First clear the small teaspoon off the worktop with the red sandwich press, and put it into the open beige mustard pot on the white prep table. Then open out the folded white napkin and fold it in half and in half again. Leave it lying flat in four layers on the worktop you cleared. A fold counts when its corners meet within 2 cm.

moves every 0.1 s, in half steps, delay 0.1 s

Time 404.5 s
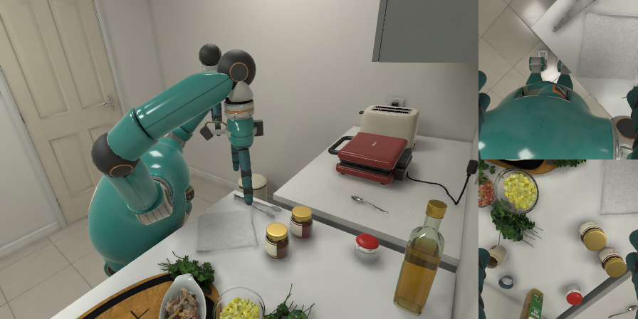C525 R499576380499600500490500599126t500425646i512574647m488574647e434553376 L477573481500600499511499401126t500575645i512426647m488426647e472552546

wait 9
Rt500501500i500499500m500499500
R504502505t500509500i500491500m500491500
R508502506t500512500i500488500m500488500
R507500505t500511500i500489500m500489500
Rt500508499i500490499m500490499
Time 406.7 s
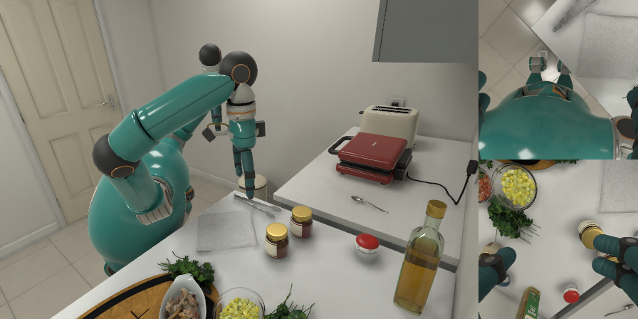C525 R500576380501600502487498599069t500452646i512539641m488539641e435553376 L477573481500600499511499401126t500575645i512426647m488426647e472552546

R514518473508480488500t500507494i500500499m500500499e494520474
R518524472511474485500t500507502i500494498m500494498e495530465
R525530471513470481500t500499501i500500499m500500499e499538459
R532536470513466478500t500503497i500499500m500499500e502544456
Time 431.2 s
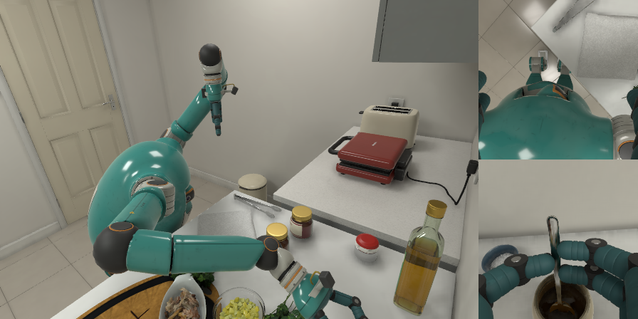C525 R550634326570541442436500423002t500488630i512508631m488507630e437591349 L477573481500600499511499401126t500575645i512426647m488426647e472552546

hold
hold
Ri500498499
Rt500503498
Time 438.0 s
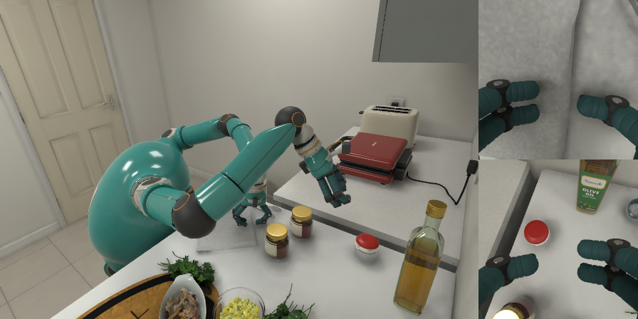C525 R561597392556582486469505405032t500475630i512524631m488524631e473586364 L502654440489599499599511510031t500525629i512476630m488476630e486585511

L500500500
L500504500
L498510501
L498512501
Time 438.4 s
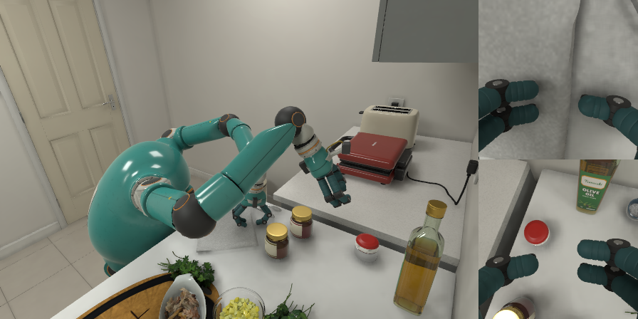C525 R561597392556582486469505405032t500475630i512524631m488524631e473586364 L502654440489599499599511510032t500526629i512476631m488476631e486585511

L500510500
L500510500
L500500500
Lt500501502
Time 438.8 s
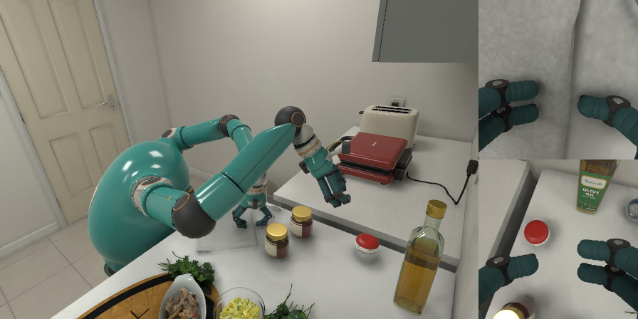C525 R561597392556582486469505405032t500475630i512524631m488524631e473586364 L502656440489599499599511510032t500525628i512476631m488476631e486585511

Lt500501502
hold
hold
Lt500501501
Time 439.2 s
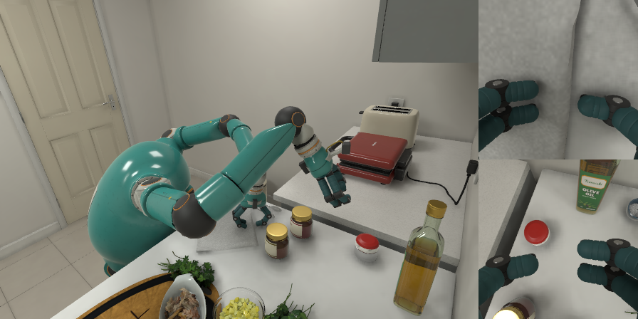C525 R561597392556582486469505405032t500475630i512524631m488524631e473586364 L502656440489599499599511510032t500525629i512476631m488476631e486585511

Lt500495500i500505500m500505500
hold
Li500505500m500505500
Lt500497500i500505500m500505500
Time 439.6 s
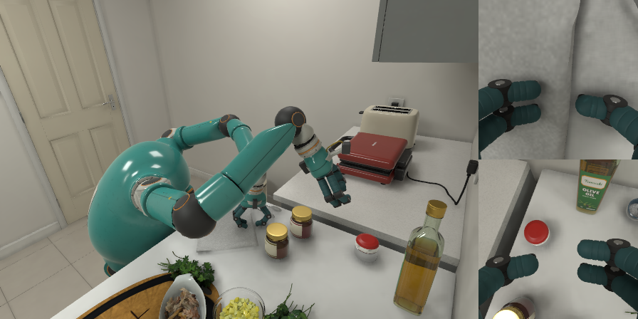C525 R561597392556582486469505405032t500475630i512524631m488524631e473586364 L502656440489599499599511510026t500522629i512479631m488479631e486585511

Li500505500m500505500
Lt500498500i500505500m500505500
Lt500497500i500505500m500505500
Lt500496500i500505500m500505500
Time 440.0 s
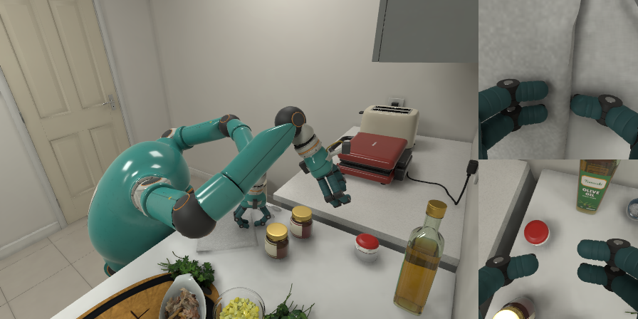C525 R561597392556582486469505405032t500475630i512524631m488524631e473586364 L502656440489599499599511510017t500519629i512484631m488484631e486585511

Lt500496500i500505500m500505500
Lt500496500i500505500m500505500
Lt500496500i500505500m500505500
L500502500t500496500i500505500m500505500
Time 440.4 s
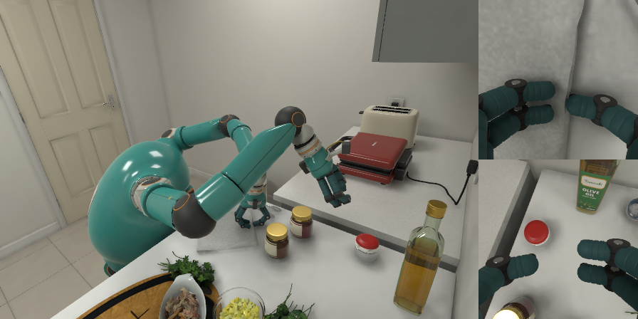C525 R561597392556582486469505405032t500475630i512524631m488524631e473586364 L502656440489599499599511510008t500515629i512490631m488490631e486585511

Lt500496500i500505500m500505500
L500504500t500495500i500505500m500505500
Lt500495500i500506500m500505500
Lt500499499i500501499m500501499
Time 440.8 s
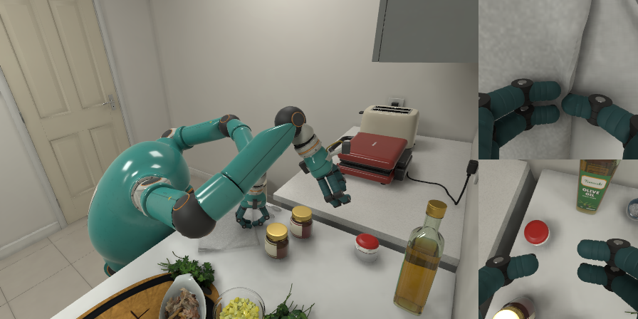C525 R561597392556582486469505405032t500475630i512524631m488524631e473586364 L502656440489599499599511510000t500511630i512494631m488495631e486585511

Lt500496497i500504498m500503498
Lt500493496i500506497m500506497
Lt500491495i500507496m500507496
hold
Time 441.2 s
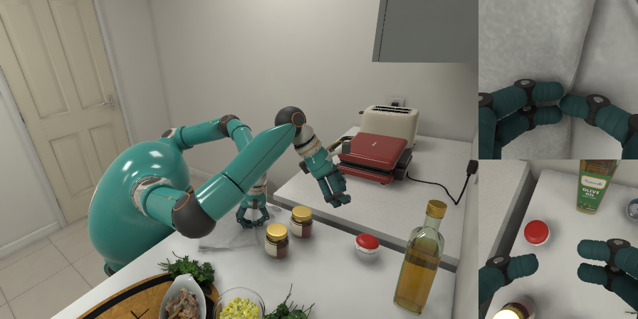C525 R561597392556582486469505405032t500475630i512524631m488524631e473586364 L502656440489599499599511510000t500510629i512496630m488497630e486586511

hold
hold
L500492500
L500482500
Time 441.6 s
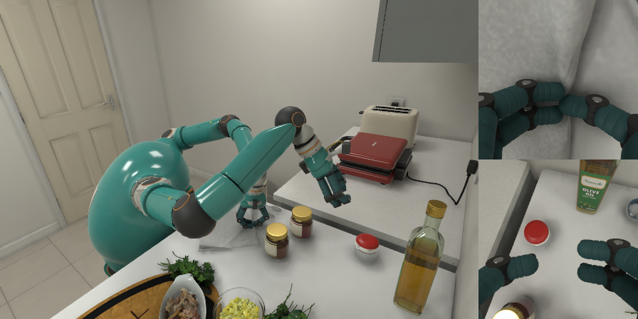C525 R561597392556582486469505405032t500475630i512524631m488524631e473586364 L502656440489599499599511510000t500509629i512497630m488497630e486586511

L499474498
L497466500
L497456500
L496450498
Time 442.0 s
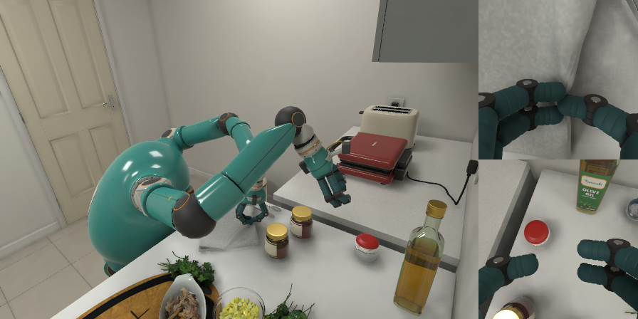C525 R561597392556582486469505405032t500475630i512524631m488524631e473586364 L501651440489599499599511510000t500508629i512498630m488497630e485583511

L494448500
L496454501
L497472500
hold
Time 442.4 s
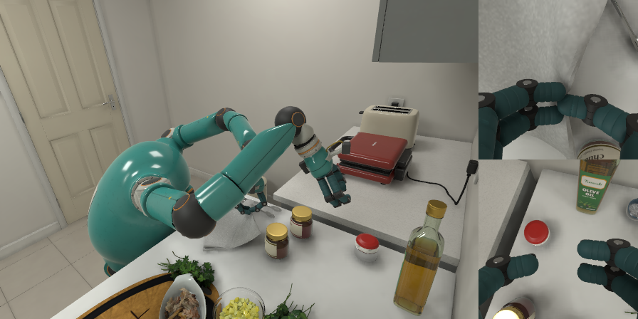C525 R561597392556582486469505405032t500475630i512524631m488524631e473586364 L500640440489599499599511510000t500508629i512498630m488498630e483578511

hold
hold
hold
hold
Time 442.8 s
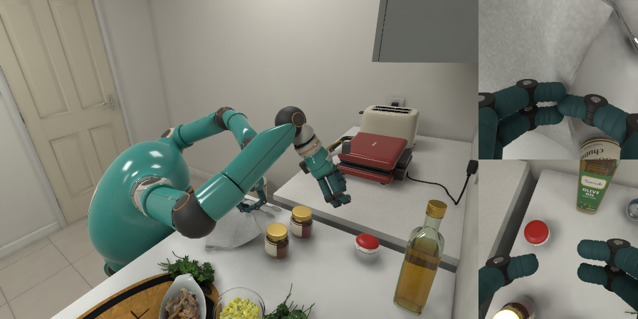C525 R561597392556582486469505405032t500475630i512524631m488524631e473586364 L500639440489599499599511510000t500508629i512498630m488498630e483578511

hold
hold
hold
E514499
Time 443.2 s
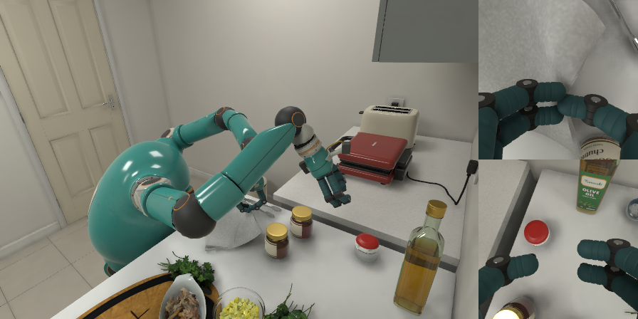C525 R561597392556582486469505405032t500475630i512524631m488524631e473586364 L500639440489599499599511510000t500508629i512498630m488498630e483578511

E541497
E575494
E604491
E619490
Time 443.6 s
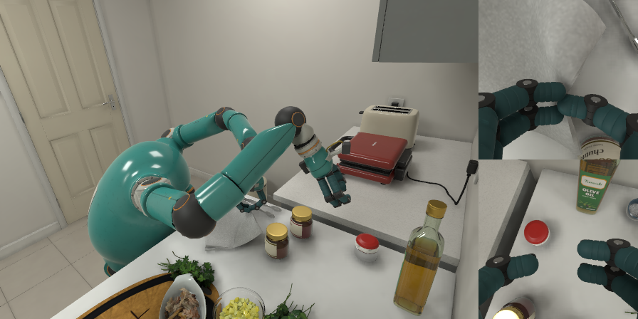C525 R561597392556582486469505405032t500475630i512524631m488524631e473586364 L500639440489599499599511510000t500508629i512498630m488498630e483578511

E617490
E597492
E563495
hold
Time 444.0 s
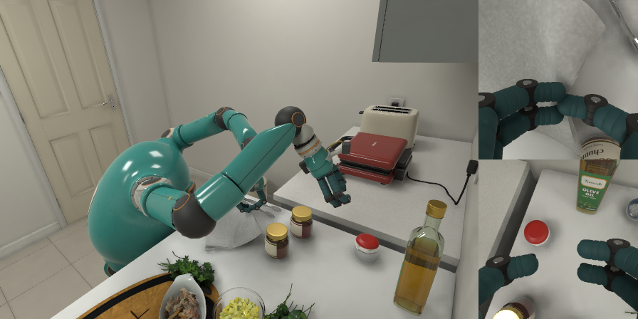C525 R561597392556582486469505405032t500475630i512524631m488524631e473586364 L500639440489599499599511510000t500508629i512498630m488498630e483578511

hold
hold
hold
hold
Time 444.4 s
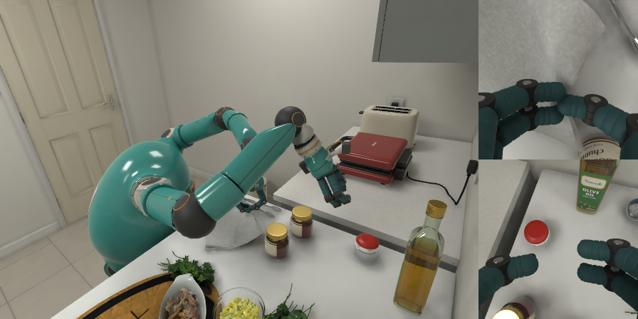C525 R561597392556582486469505405032t500475630i512524631m488524631e473586364 L500639440489599499599511510000t500508629i512498630m488498630e483578511

hold
hold
hold
L498476500498498498500
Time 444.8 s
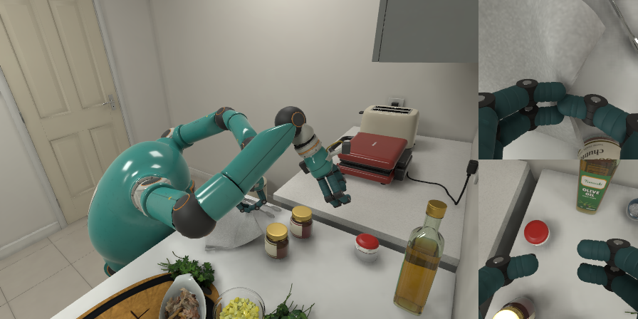C525 R561597392556582486469505405032t500475630i512524631m488524631e473586364 L500639440489599499599511510000t500508629i512498630m488498630e483578511

L496450502498498494500
L494430504497498490500
L494422504495496490500
L494418504495496490500
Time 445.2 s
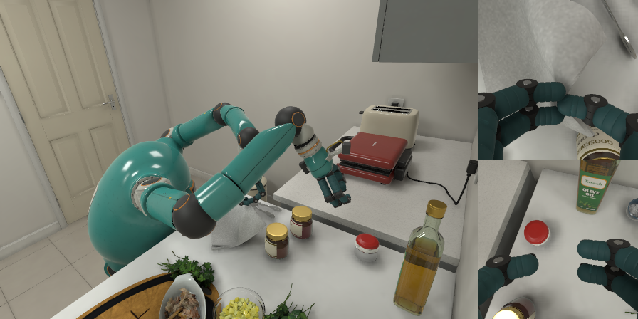C525 R561597391556582486469505405032t500475630i512524631m488524631e473586364 L499629440493600497599507511000t500508629i512498630m488498630e481572513

L494420504497496490500i500506497
L498418506497496488500m500503499
L505420514495496488500e487472519
L522430529495490488500
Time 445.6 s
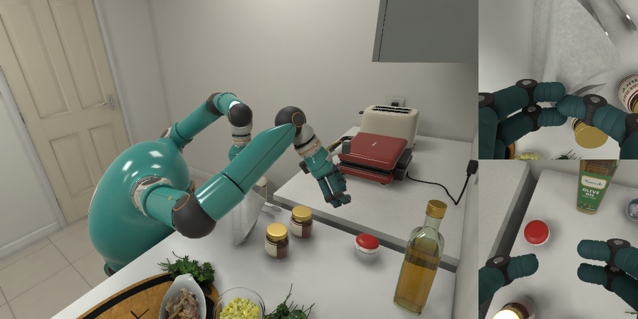C525 R561597391556582486469505405032t500475630i512524631m488524631e473586364 L498611441502600494599499514000t500507629i512497630m488501628e476562516

L539444546495484490500
L551458555495480490500t500493496
L557470559495480490500
L563476560497480490500
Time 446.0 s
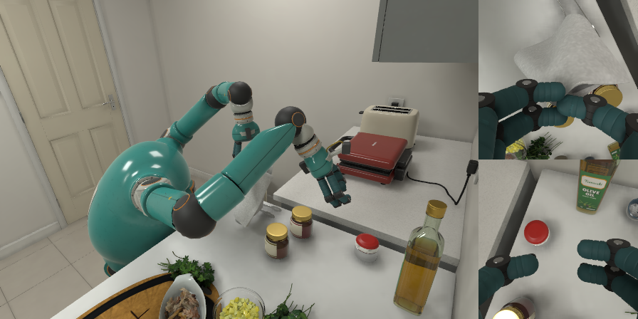C525 R561597392556582486469505405032t500475630i512524631m488524631e473586364 L506598450511599490597491524000t500507629i512497630m488501629e475558524

L567480556497480490500m500503498
L571486548496480492500i500507497
L574492538496482494500
L577498528498482496500
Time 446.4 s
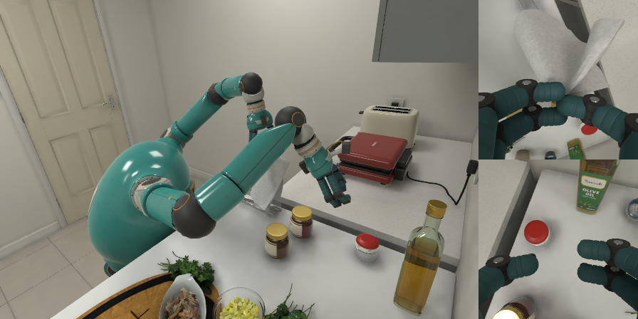C525 R561597392556582486469505405032t500475630i512524631m488524631e473586364 L521594462520597489591486539000t500507629i512497630m488501629e476557532

L577504520498484496500
L579506512498484496500
L578508508500484496500
L566508506500488496500
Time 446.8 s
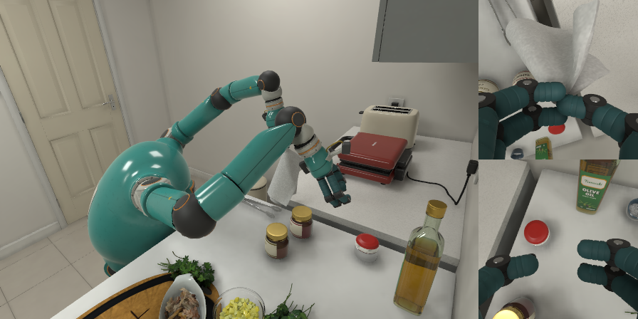C525 R561597392556582486469505405032t500475630i512524631m488524631e473586364 L538594467523597490585485551000t500507629i512498630m488501629e479562527

L550506505500490498500
L528502504
L508500500500498498500
hold
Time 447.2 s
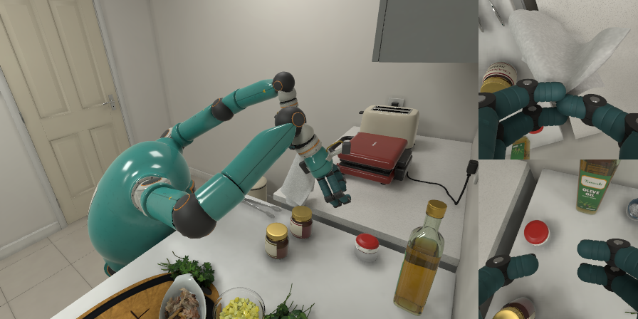C525 R561597391556582486469505405032t500475630i512524631m488524631e473586364 L549596469525597492581484557000t500507629i512498630m488501629e480569515

hold
hold
hold
hold
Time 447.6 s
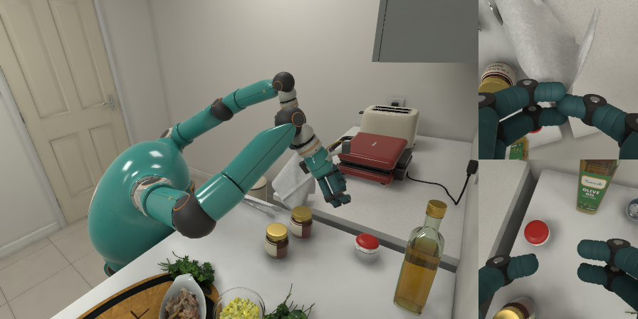C525 R561597392556582486469505405032t500475630i512524631m488524631e473586364 L549596469526596492580483557000t500507629i512498630m488501629e480569515

hold
hold
hold
hold
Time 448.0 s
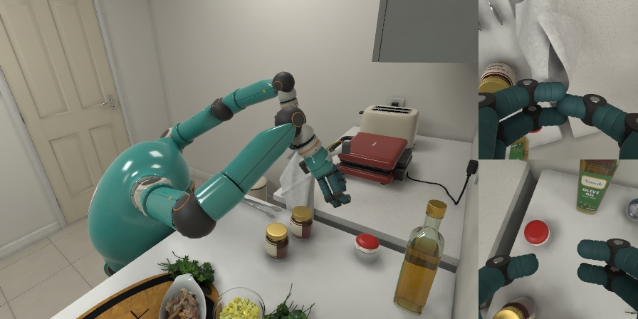C525 R561597392556582486469505405032t500475630i512524631m488524631e473586364 L549596469526596492580483557000t500507629i512498630m488501629e480569515

hold
hold
hold
hold
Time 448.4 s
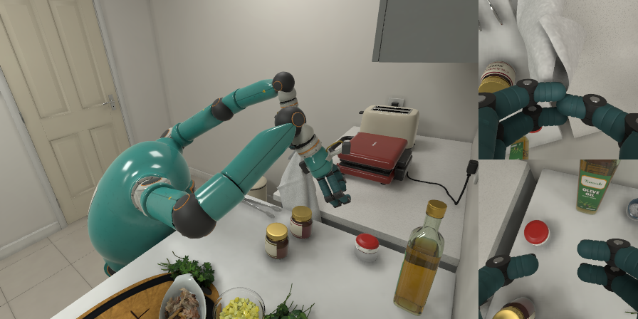C525 R561597392556582486469505405032t500475630i512524631m488524631e473586364 L549596469526596492580483557000t500507629i512498630m488501629e480569515

hold
hold
hold
hold
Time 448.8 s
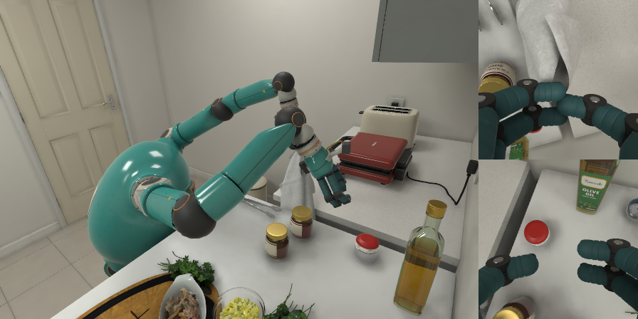C525 R561597392556582486469505405032t500475630i512524631m488524631e473586364 L549596469526596492580483557000t500507629i512498630m488501629e480569515

hold
hold
hold
hold
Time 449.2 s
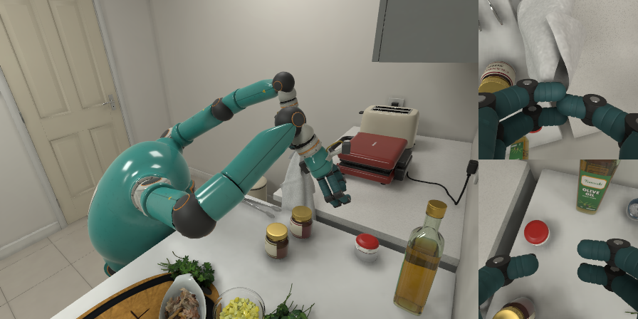C525 R561597392556582486469505405032t500475630i512524631m488524631e473586364 L549596469526596492580483557000t500507629i512498630m488501629e480569515

hold
hold
hold
hold
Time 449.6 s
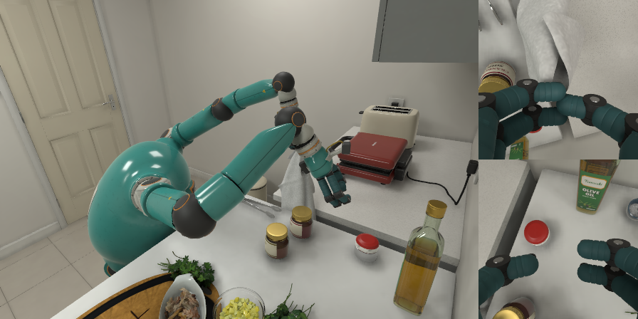C525 R561597392556582486469505405032t500475630i512524631m488524631e473586364 L549596469526596492580483557000t500507629i512498630m488501629e480569515

hold
hold
hold
hold
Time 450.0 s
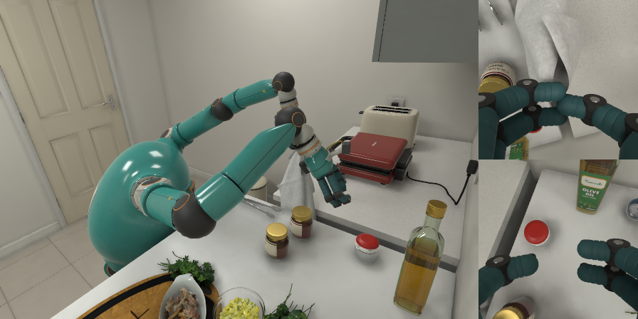C525 R561597392556582486469505405032t500475630i512524631m488524631e473586364 L549596469526596492580483557000t500507629i512498630m488501629e480569515

hold
hold
hold
hold
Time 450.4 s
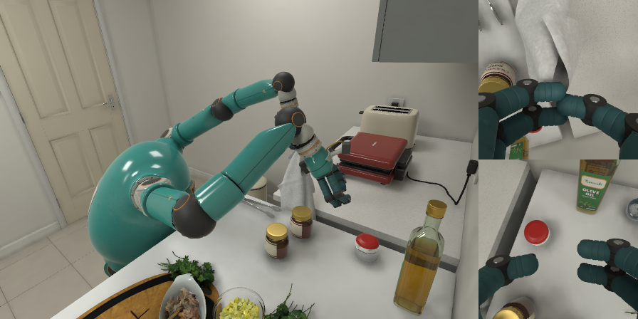C525 R561597392556582486469505405032t500475630i512524631m488524631e473586364 L549596469526596492580483557000t500507629i512498630m488501629e480569515

hold
hold
hold
hold
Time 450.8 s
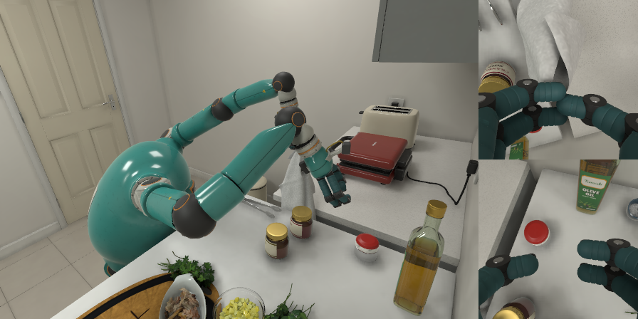C525 R561597392556582486469505405032t500475630i512524631m488524631e473586364 L549596469526596492580483557000t500507629i512498630m488501629e480569515

hold
R502500504 L502500502498500498500
R511502521506504504500 L515498519496498494500
R520504539512506509500 L528494538496496492500
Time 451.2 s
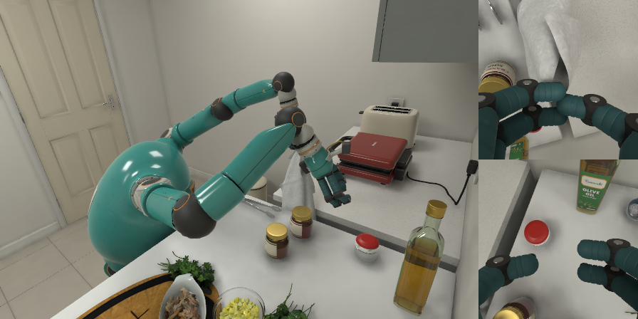C525 R561597392556582486469505405032t500475630i512524631m488524631e473586364 L550596469526596491580483557000t500507629i512498630m488501629e480569517

R525506551513508511500 L537492548495494490500
R527506554513510513500 L541492552495494486500
R527506556515510513500 L541492552495494486500
R523508557515508513500 L541494552495494486500
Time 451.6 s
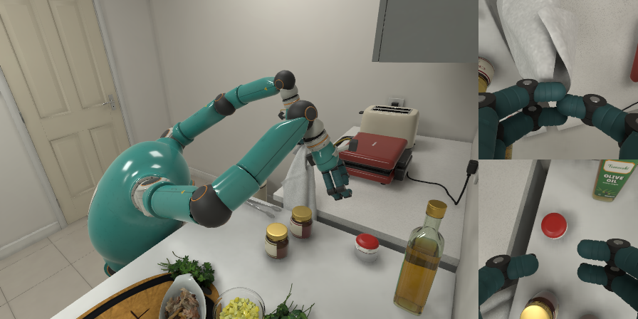C525 R566599402549587491462511408032t500475630i512524631m488524631e482585372 L557594478535593489576479561000t500507629i512498630m488501629e482566528

R517512559513508511500 L539498550495496486500
R510514563511508511500 L537502550495496488500
R504520574509510511500 L537504550495494490500
R497524584507510510500 L537508548497494490500
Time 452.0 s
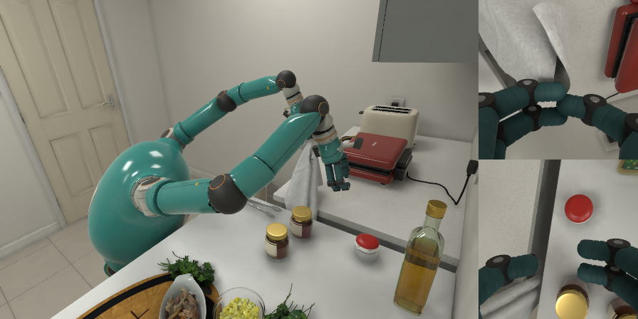C525 R569601415540592497455517412032t500475630i512524631m488524631e490584382 L566593489544589487572474565000t500507629i512498630m488501629e484566539

R489528588506508508500 L535512548499496488500
R485530587506508508500 L535514548499496488500
R483532587507508510500 L535514548497494490500
R483532587507508510500 L535514548497494490500
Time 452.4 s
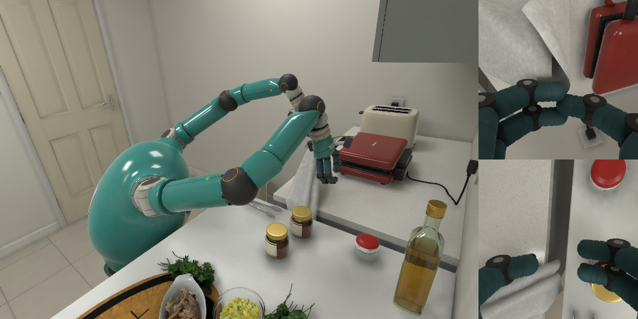C525 R567607434533594499448517417032t500475630i512524631m488524631e497585391 L574596500552584487567469568000t500507629i512498630m488501629e485568548

R483530585505508510500e518500543 L535516546499496490500
R485526581506508508500 L534512544499496490500
R488520565506506506500 L526510538498496492500
R491518546504504506500 L519508527498498494500
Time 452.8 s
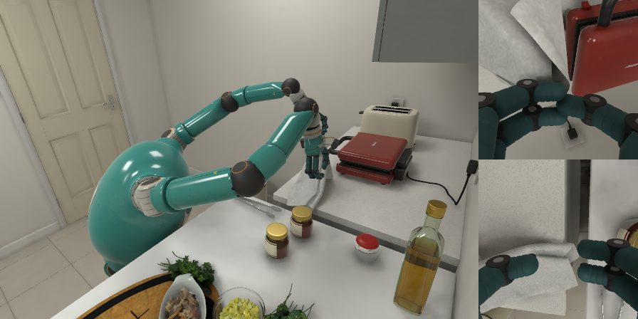C525 R564614453527596501441517421032t500475630i512524631m488524631e501586401 L582599511559580488561466571000t500507629i512498630m488501629e486571554

R495510524
L504502504
R500500500502500500500 L500500500
hold
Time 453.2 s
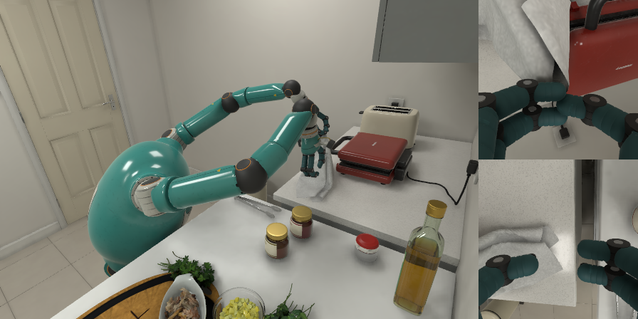C525 R562616460524597502439517422032t500475630i512524631m488524631e503587405 L585600514561578488560465572000t500507629i512498630m488501629e486572556

hold
hold
hold
hold
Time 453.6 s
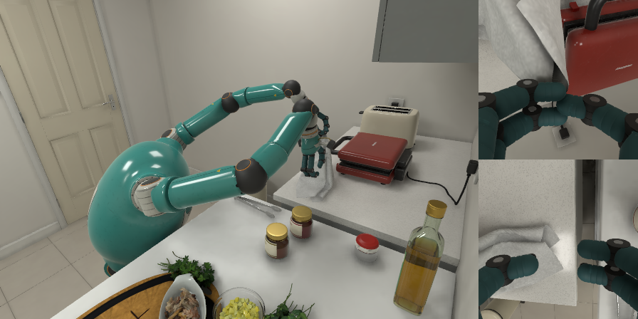C525 R562616460524597503439517423032t500475630i512524631m488524631e503587405 L585600514561578488560465572000t500507629i512498630m488501629e486572556

hold
hold
hold
hold
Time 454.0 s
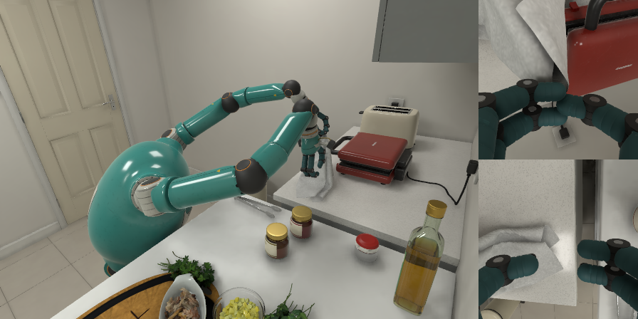C525 R562616460524597503439517423032t500475630i512524631m488524631e503587405 L585600514561578488560465572000t500507629i512498630m488501629e486572556

hold
hold
hold
hold
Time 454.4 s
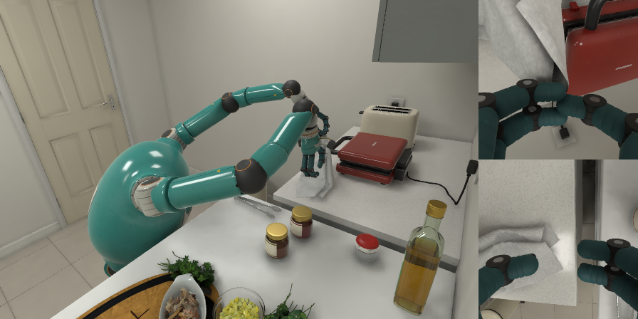C525 R562616460524597503439517423032t500475630i512524631m488524631e503587405 L585600514561578488560465572000t500507629i512498630m488501629e486572556

hold
hold
hold
hold
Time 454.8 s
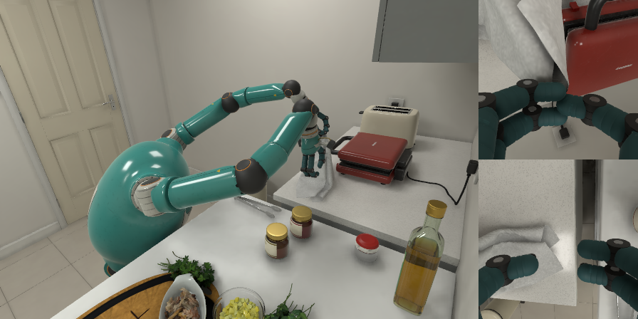C525 R562616460524597503439517423032t500475630i512524631m488524631e503587405 L585600514561578488560465572000t500507629i512498630m488501629e486572556

hold
hold
hold
hold
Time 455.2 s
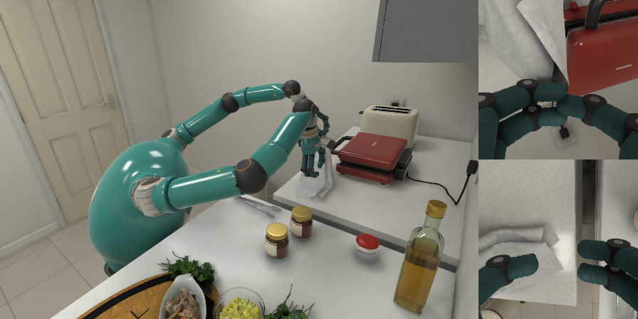C525 R562616460524597503439517423032t500475630i512524631m488524631e503587405 L585600514561578488560465572000t500507629i512498630m488501629e486572556

R507500486496490500500 L509518488498498500500
R516500473494482500500 L519540475494496500500
R522502463494478500500 L526554467494496500500
R524502461492474498500 L528558466494496498500
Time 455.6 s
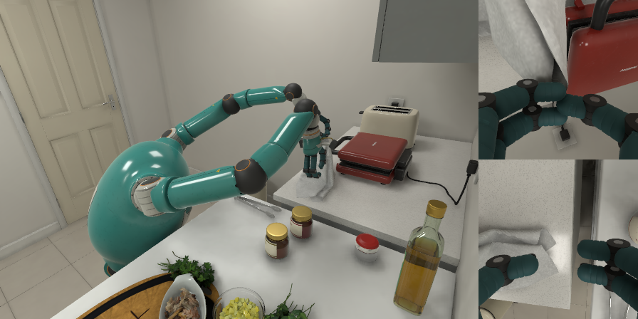C525 R564616457524597502445515418032t500475630i512524631m488524631e502587404 L587604512561578487559466573000t500507629i512498630m488501629e488575554

R524500459492472498500 L526560463492496498500
R524502461492472500500 L524558465492496498500
R524504465492474500500 L522556465494496500500
R524504467492478500500 L520556467494498500500
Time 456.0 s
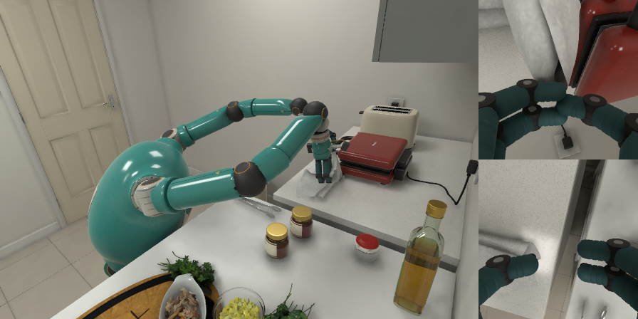C525 R569616448524597502463511408032t500475630i512524631m488524631e502587402 L593617504562577485556469577000t500507629i512498630m488501629e492582548

R522504467492480500500 L518556469494498500500
R522506471492478500500 L518556471
R522506471492478498500 L518556469496498498500
R522506471494480498500 L516556469496498498500
